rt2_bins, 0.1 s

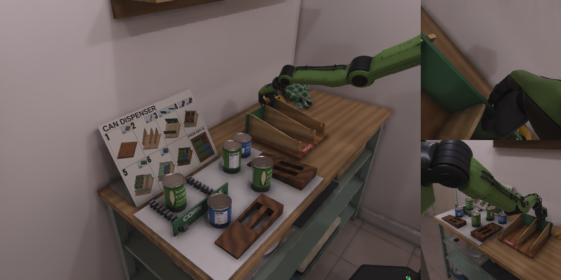R 568 -606 905, -16 -25 -95, 80 -60 3, 15, tips 15 32 124, 23 62 125, 6 62 125, -10 39 64. Base. Camera 718 768 1541, 8 -85 -52, -100 -8 -2

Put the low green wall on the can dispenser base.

0 128 129 130 128 128 128 214 128 128 128 128 128 128 128 128 128 128 129 129 128 128 128
